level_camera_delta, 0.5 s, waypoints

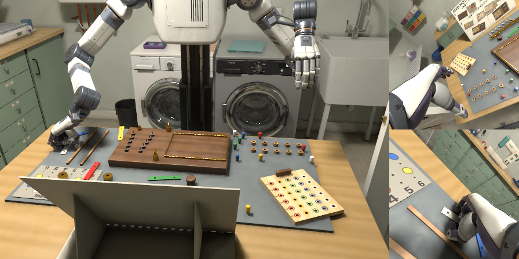R -480 635 1021, 0 100 0, -100 0 -5, 15, tips 17 26 106, 17 68 107, 6 43 74, -10 40 66, -22 39 60. L 327 378 1019, 0 100 0, 12 0 99, 96, tips 15 12 123, 21 -106 124, 4 -106 125, -13 -107 122, -28 -104 102. Base. Camera 1490, -1 48 88, 100 2 0

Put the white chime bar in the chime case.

R500501500500500500491t501505500i501491500m500500500r500500500l501500501 L500500500 B500500500
